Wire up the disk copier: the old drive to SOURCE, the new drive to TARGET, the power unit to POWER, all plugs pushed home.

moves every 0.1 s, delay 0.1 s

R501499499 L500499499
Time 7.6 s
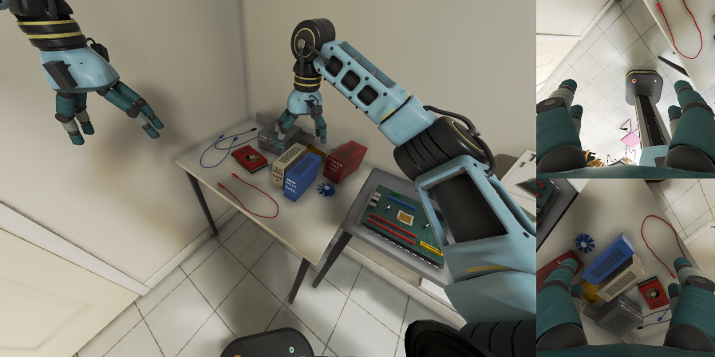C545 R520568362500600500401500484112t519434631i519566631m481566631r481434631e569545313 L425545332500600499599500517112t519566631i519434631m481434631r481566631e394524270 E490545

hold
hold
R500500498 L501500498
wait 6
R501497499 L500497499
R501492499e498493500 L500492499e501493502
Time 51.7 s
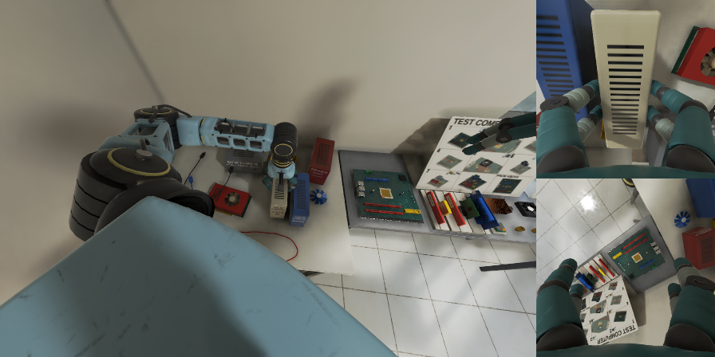C558 R611565303500600500424500565112t519434631i519566631m481566631r481434631e605541233 L507639333500600501400500508049t519532630i519467631m481467631r481532631e431576335 E540558

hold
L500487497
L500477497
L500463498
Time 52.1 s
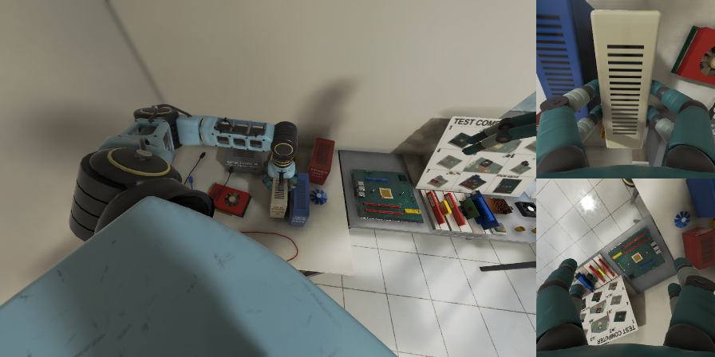C558 R611565303500600500424500565112t519434631i519566631m481566631r481434631e605541233 L507637333500600501400500508049t519532630i519467631m481467631r481532631e431575335 E540558

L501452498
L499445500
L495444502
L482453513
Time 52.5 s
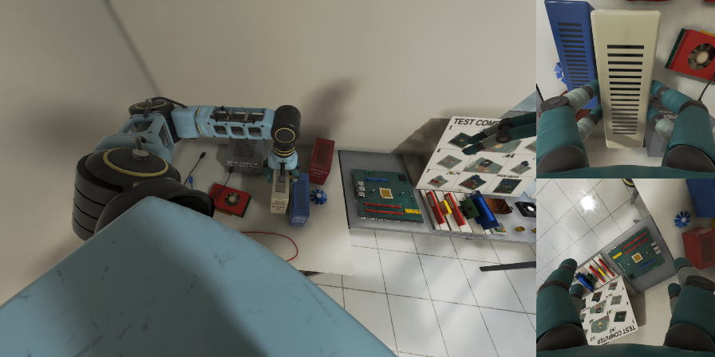C558 R611565303500600500424500565112t519434631i519566631m481566631r481434631e605541233 L507622334500600501400500508049t519532630i519467631m481467631r481532631e431571337 E540558

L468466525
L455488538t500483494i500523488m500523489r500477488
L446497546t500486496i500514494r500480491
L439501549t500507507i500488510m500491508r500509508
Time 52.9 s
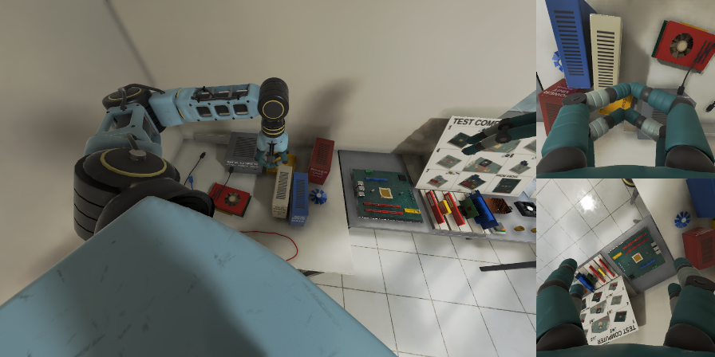C558 R611565303500600500424500565112t519434631i519566631m481566631r481434631e605541233 L496615344500600500400500508000t519509625i519498623m481494625r481504624e420563335 E540558

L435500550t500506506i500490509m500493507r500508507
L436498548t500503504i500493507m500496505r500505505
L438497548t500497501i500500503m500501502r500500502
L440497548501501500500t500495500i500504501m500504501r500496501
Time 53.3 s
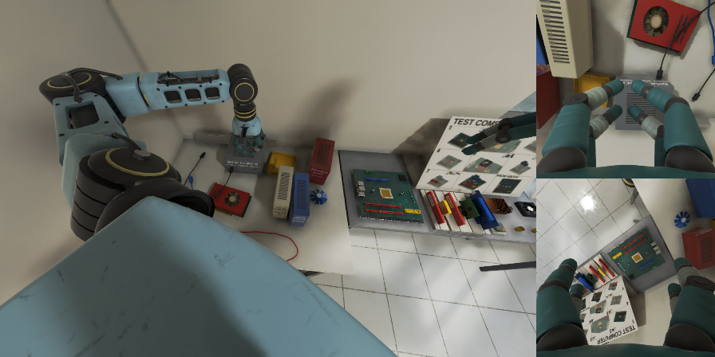C558 R611565303500600500424500565112t519434631i519566631m481566631r481434631e605541233 L477615359500600500400500508006t519512631i519490631m481489631r481510631e408551327 E540558

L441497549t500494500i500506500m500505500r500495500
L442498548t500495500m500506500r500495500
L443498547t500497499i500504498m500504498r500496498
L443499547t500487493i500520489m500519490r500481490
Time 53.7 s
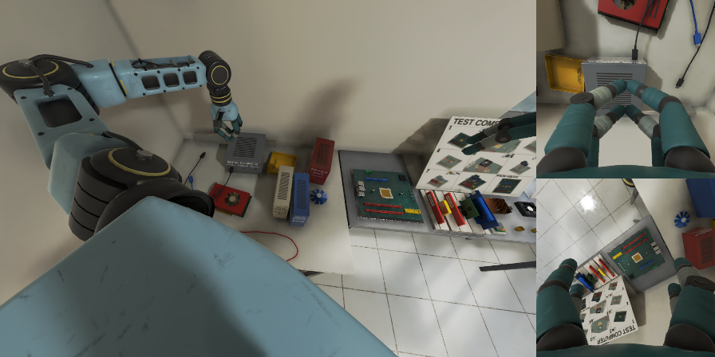C558 R611565303500600500424500565112t519434631i519566631m481566631r481434631e605541233 L459615375501600500400501509000t519507632i519494632m481493632r481507631e404545323 E540558

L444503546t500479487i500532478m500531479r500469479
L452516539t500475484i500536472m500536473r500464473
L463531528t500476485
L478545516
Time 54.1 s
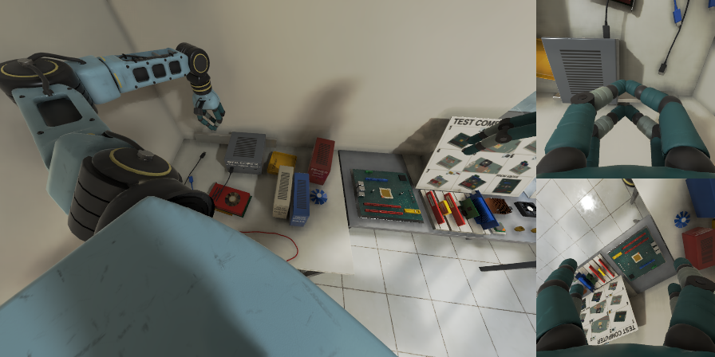C558 R611565303500600500424500565112t519434631i519566631m481566631r481434631e606541233 L443618388501600500400501509000t519505630i519496631m481495631r481504630e405547324 E540558

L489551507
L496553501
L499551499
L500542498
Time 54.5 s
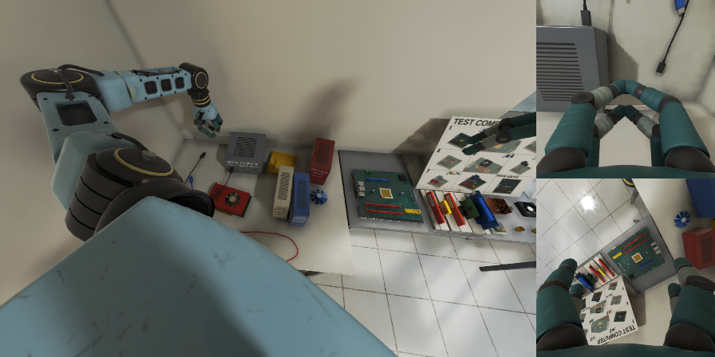C558 R611565303500600500424500565112t519434631i519566631m481566631r481434631e605541233 L440634390501600500400501509000t519505630i519496631m481495631r481504630e408552326 E540558

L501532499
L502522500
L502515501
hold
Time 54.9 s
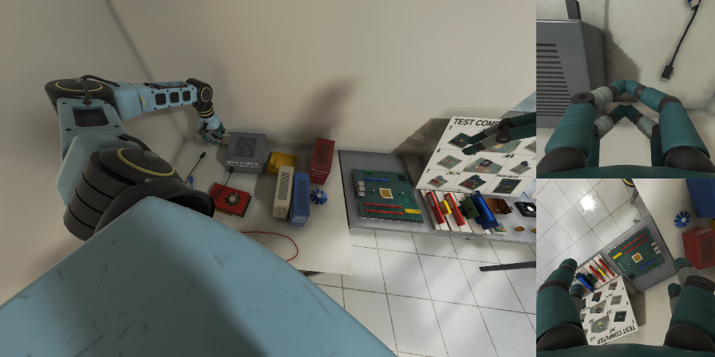C558 R611565303500600500424500565112t519434631i519566631m481566631r481434631e606541233 L440642391501600500400501509000t519505630i519496631m481495631r481504630e409556327 E540558

L501504500t500478486i500535473m500534474r500466474
Lt500491494i500521486m500520487r500481487
Lt500518502i500487500m500488500r500513500
Lt500534502i500467501m500466501r500534501
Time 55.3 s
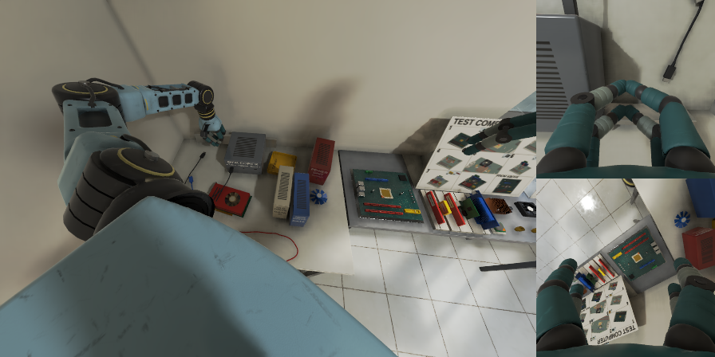C558 R611565303500600500424500565112t519434631i519566631m481566631r481434631e605541233 L440644391500600501400500509000t519509630i519496630m481494630r481506630e410558328 E540558

Lt500531502i500460502m500464502r500536502
Lt500524499i500469500m500470500r500530500
Lr500516499
Lm500493499
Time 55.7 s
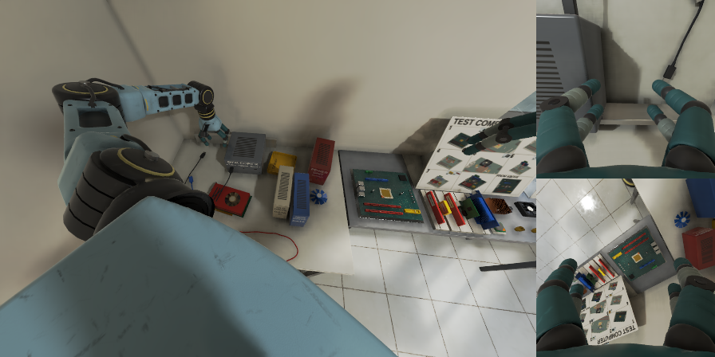C558 R611565303500600500424500565112t519434631i519566631m481566631r481434631e605541233 L440644391500600501400500509069t519543631i519458632m481458632r481542631e410558328 E540558

Lt500502500
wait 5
L501498498
hold
hold
hold
L500499498
hold
hold
L501489498
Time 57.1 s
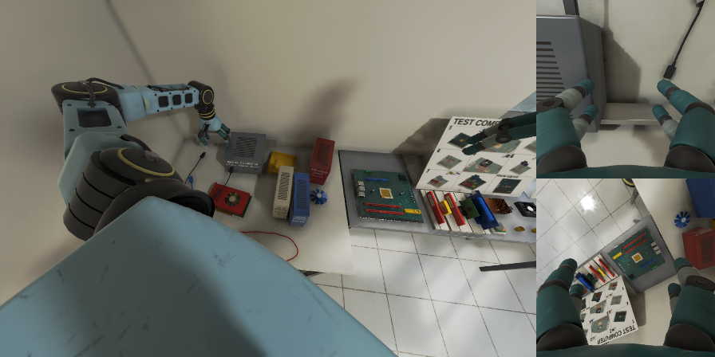C558 R611565303500600500424500565112t519434631i519566631m481566631r481434631e605541233 L441644391500600501400500509074t519545631i519455631m481455631r481545631e410557328 E540558

L503478498
L508468495
L516466491
L533473483500501500500
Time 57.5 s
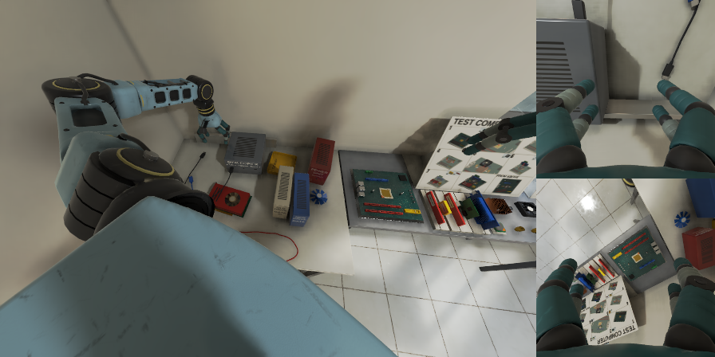C558 R611565303500600500424500565112t519434631i519566631m481566631r481434631e605541233 L442638390500600501400500509074t519545631i519455631m481455631r481545631e409555327 E540558

L551483476
L564492469500502500500
L571495466
L573498465500502500500e520519514
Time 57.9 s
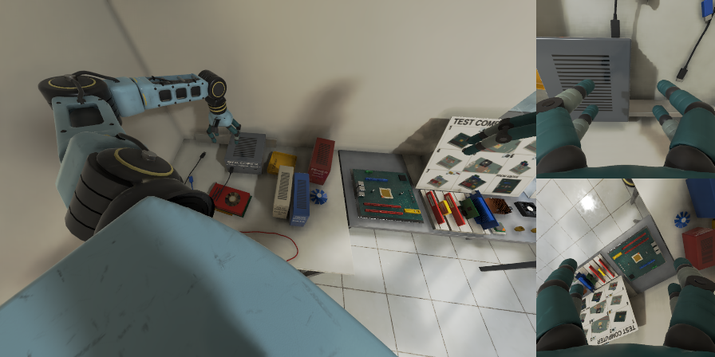C558 R611565303500600500424500565112t519434631i519566631m481566631r481434631e605541233 L460633382500600501401500510074t519545631i519455631m481455631r481545631e410556328 E540558

L574500466
L574501465500502500500
L574500464
L575499462500502499500
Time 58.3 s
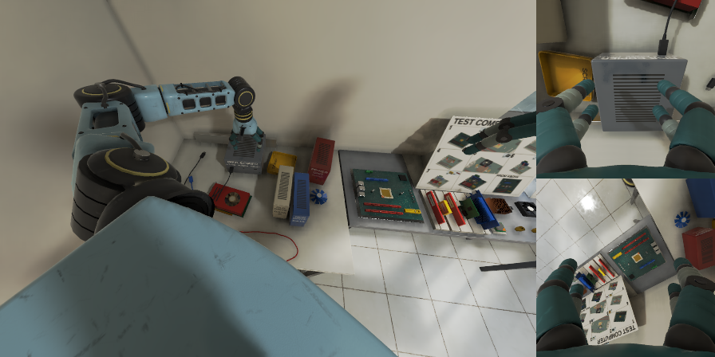C558 R611565303500600500424500565112t519434631i519566631m481566631r481434631e605541233 L479633373499600501401499512074t519545631i519455631m481455631r481545631e416561332 E540558

L575498462500502499500
L573499464
L568500469500502499500
L554506476
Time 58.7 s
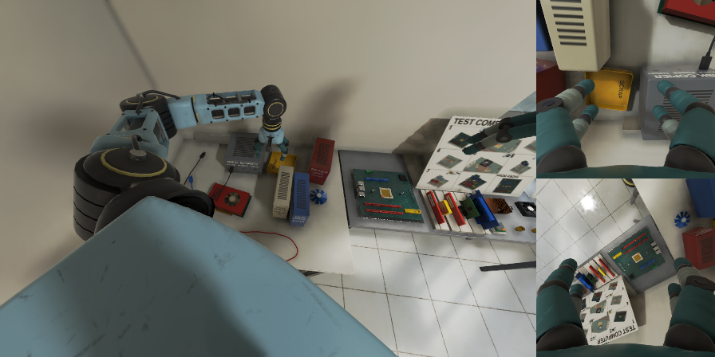C558 R611565303500600500424500565112t519434631i519566631m481566631r481434631e605541233 L505633361500600501401500514074t519545631i519455631m481455631r481545631e433571338 E540558

L537510483
L521511489
hold
hold
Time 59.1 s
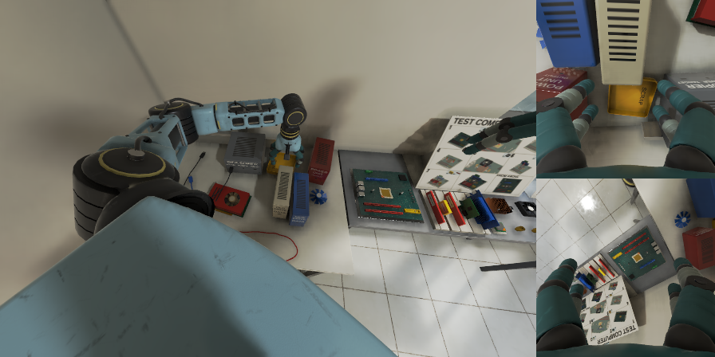C558 R611565303500600500424500565112t519434631i519566631m481566631r481434631e605541233 L514636357500600501401500514074t519545631i519455631m481455631r481545631e440575338 E540558

L500500498500500500500
hold
hold
L500506497500501500500
L501513496500502500500
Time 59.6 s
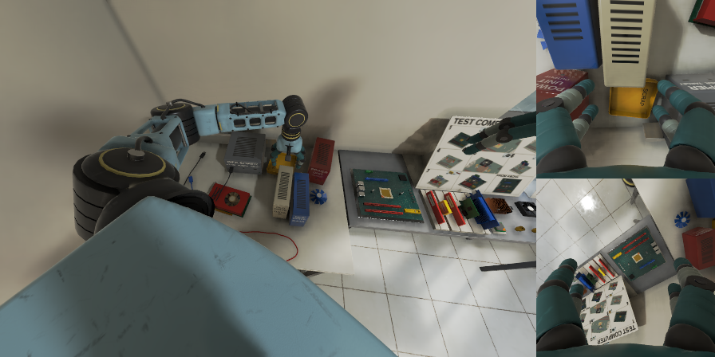C558 R611565303500600500424500565112t519434631i519566631m481566631r481434631e605541233 L515636357500600501401500515074t519545631i519455631m481455631r481545631e441576338 E540558

L501522496
L501526497e505506498
L500527498
L499524498
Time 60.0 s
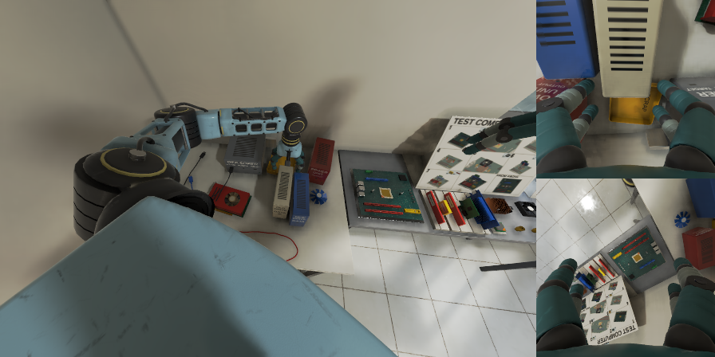C558 R611565303500600500424500565112t519434631i519566631m481566631r481434631e605541233 L515644356500600500401500516074t519545631i519455631m481455631r481545631e442578338 E540558

L499516498
L499509498
L499503498
Lt500494500i500506500m500506500r500494500
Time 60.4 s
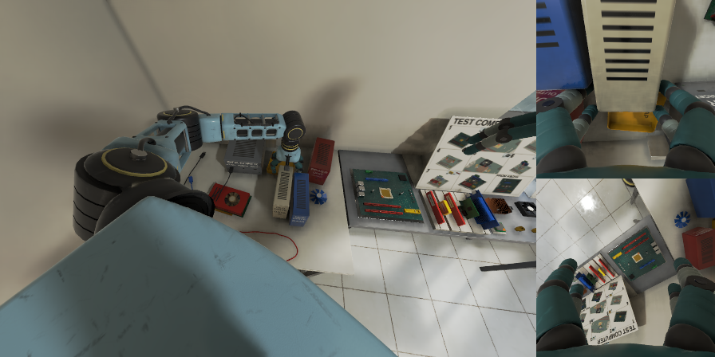C558 R611565303500600500424500565112t519434631i519566631m481566631r481434631e605541233 L515648356500600501401500516074t519545631i519455631m481455631r481545631e442579337 E540558

Lt500488500i500512500m500512500r500488500
Lt500488500i500512500r500488500
Lt500488500i500512500m500512500r500488500
Lt500495500i500511500m500512500r500489500
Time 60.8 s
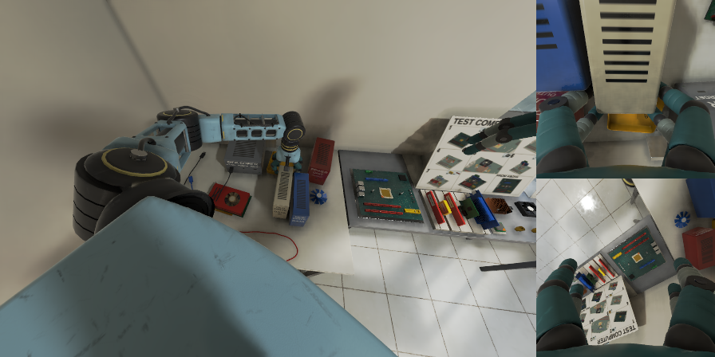C558 R611565303500600500424500565112t519434631i519566631m481566631r481434631e605541233 L515648356500600501401500516052t519534631i519465631m481467631r481533631e442579337 E540558

Lt500491498i500515497m500513497r500487497
Lt500480495i500530491m500525492r500475492
Lt500472491i500541483m500532485r500468485
L499499499m500525488r500475488
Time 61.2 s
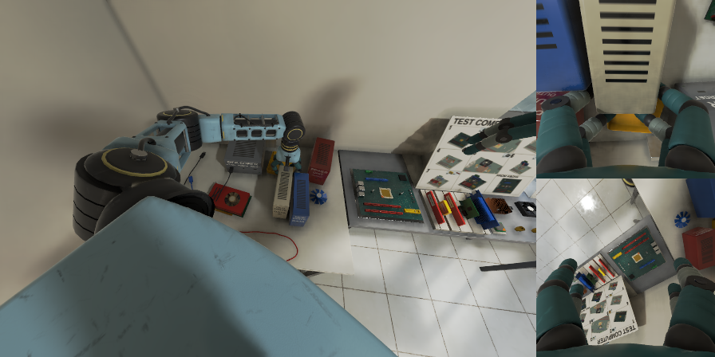C558 R611565303500600500424500565112t519434631i519566631m481566631r481434631e605541233 L515648356500600501401500516049t519533631i519467631m481492625r481508625e442579337 E540558

L495499500500497500500t500468490i500544481m500516492r500484492
L490499500500494500500m500513494r500487494
L484498501500491500500
L480498501500490500500
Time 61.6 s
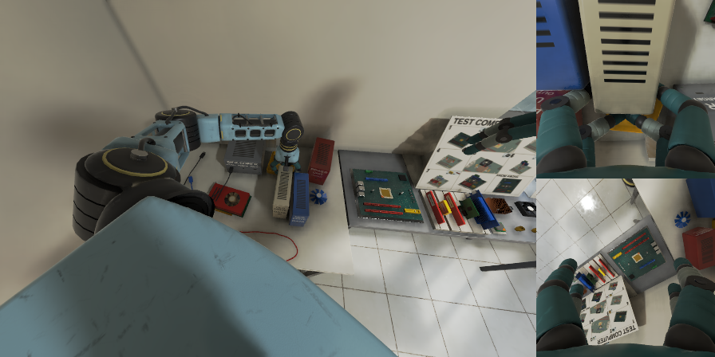C558 R611565303500600500424500565112t519434631i519566631m481566631r481434631e605541233 L513648356500600501401500512049t518531631i519466631m481494624r481505624e440579337 E540558

L477498500500489500500t500472490m500512493r500488493
L476498499500489500500t500473491i500544482m500511494r500489494
L476498498500488501500
L477499497500489501500
